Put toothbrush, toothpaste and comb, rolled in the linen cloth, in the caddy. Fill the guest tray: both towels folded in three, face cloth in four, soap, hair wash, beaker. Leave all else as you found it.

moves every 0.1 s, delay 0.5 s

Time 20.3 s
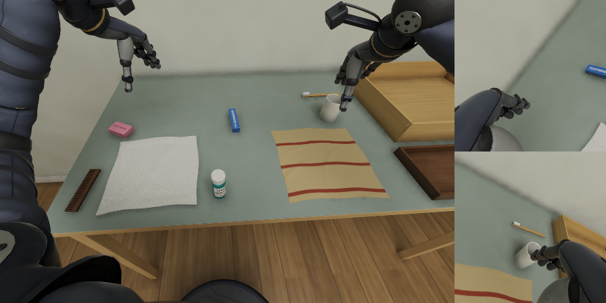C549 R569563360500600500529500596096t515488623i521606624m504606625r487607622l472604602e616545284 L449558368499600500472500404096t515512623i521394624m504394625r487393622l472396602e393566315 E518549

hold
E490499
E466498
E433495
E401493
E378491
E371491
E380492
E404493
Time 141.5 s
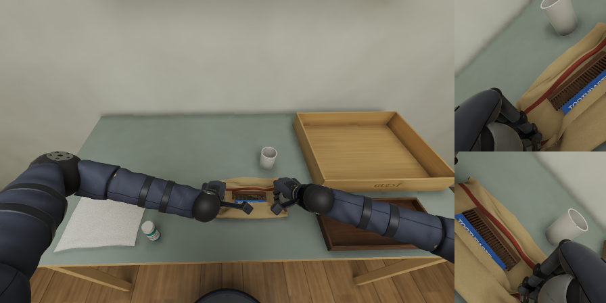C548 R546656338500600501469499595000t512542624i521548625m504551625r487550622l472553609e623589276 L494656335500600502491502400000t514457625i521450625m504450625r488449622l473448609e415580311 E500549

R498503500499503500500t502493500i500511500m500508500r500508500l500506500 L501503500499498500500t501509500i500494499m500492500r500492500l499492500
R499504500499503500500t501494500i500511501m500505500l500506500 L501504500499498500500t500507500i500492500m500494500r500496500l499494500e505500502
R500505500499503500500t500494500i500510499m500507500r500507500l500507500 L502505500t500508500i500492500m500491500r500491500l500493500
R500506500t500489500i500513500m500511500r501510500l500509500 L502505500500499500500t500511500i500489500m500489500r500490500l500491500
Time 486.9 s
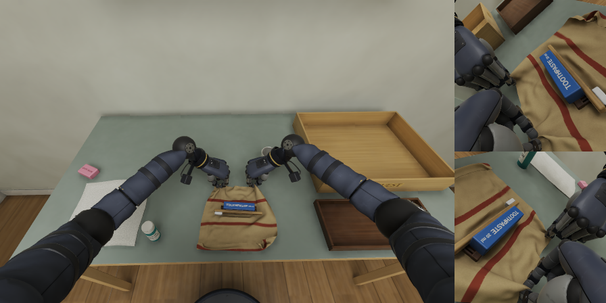C548 R527658355500600499400500491000t515543623i516554624m507545563r490543556l478542551e595600298 L493659354500600501400500501000t516459623i516445624m507455563r490457556l478458551e424610293 E500549

L500499500
R500500500
hold
hold
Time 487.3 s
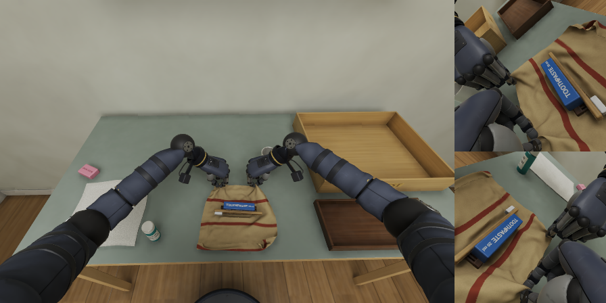C548 R527655353501600500400500491000t515543623i516554624m507545563r490543556l478542551e598598297 L493655352500600501400500501000t516459623i516445624m507455563r490457556l478458551e422610293 E500549

hold
hold
hold
hold
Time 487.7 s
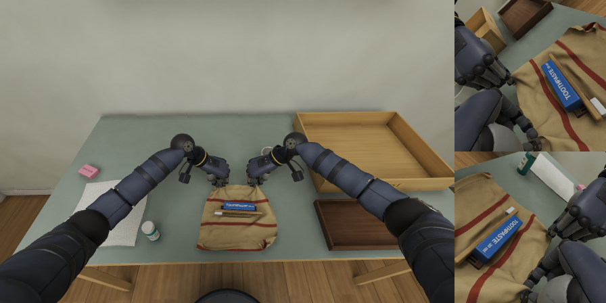C548 R527655353501600499400500491000t515543623i516554624m507545563r490543556l478542551e598598297 L493655352500600500400500501000t516459623i516445624m507455563r490457556l478458551e422610293 E500549

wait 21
R500498498 L500498499
R500497497 L500497498
R501494495 L499495497
R501492493 L499493495
R501491491 L499492494
R501491490 L500492492
R501492490 L500491491
R501493489 L499492490
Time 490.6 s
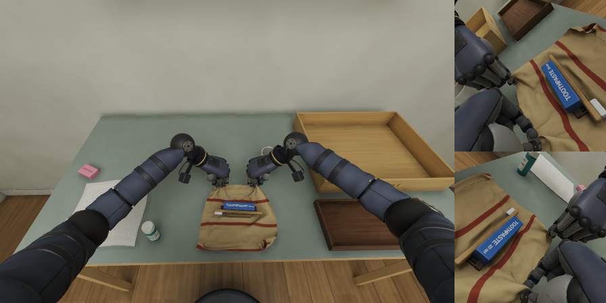C548 R527654352501600499400500491000t515543623i516554624m507545563r490543556l478542551e599598296 L493654351500600500400500501000t516459623i516445624m507455563r490457556l478458551e421609292 E500549

R500495488 L499494490
R500496488 L500496489
R501496487 L501496488
R501496486 L501497486
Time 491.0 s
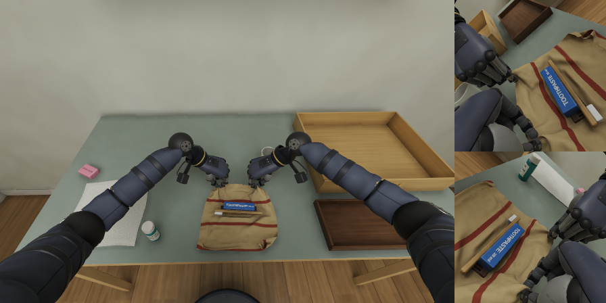C548 R528650349501600500400501491000t515543623i516554624m507545563r490543556l478542551e603597294 L492651348500600501400500501000t516459623i516445624m507455563r490457556l478458551e419609291 E500549

R501497486 L500497486
R500498487 L500498486
R500500487 L501500486
R500502487 L500503487
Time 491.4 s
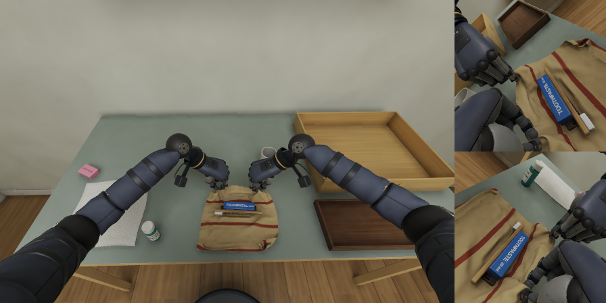C548 R528648344501600500400501491000t515543623i516554624m507545563r490543556l478542551e606597292 L492648344500600501400500501000t516459623i516445624m507455563r490457556l478458551e416610289 E500549

R500505488 L500506488
R500507488 L500507488
R500508489 L501508489
R499509489 L501509490
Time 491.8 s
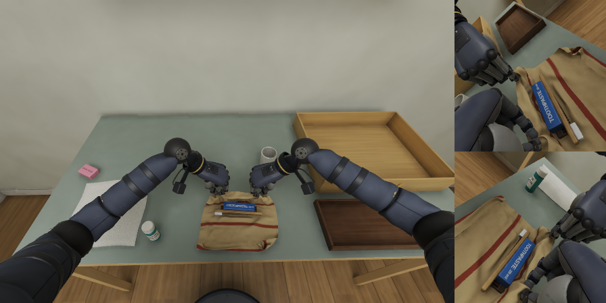C548 R529647338501600500400501491000t515543623i516554624m507545563r490543556l478542551e609597289 L493647338500600501400500501000t516459623i516445624m507455563r490457556l478458551e414611286 E500549

R499511490 L500511491
R499512491 L499513491
R500513493 L499512493
R501513495 L500511495
